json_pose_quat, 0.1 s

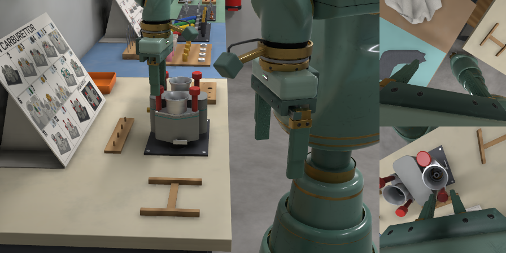R 423 -63 153, 0 1 -100, 44 90 1, 35. L 335 430 222, 0 0 -100, 0 -100 0, 110. Base. Camera 590 1008 529, -20 -89 -40, -98 22 -1
{"right": {"position": [0.423, -0.063, 0.153], "rotation": [0.000, -0.227, -0.974, -0.003], "gripper": 0.035}, "left": {"position": [0.335, 0.430, 0.222], "rotation": [0.000, 1.000, 0.000, 0.000], "gripper": 0.110}, "base": [0.000, 0.000, 0.000]}

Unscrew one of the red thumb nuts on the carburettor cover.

{"right": {"position": [0.423, -0.063, 0.152], "rotation": [0.001, -0.427, -0.904, -0.001]}}
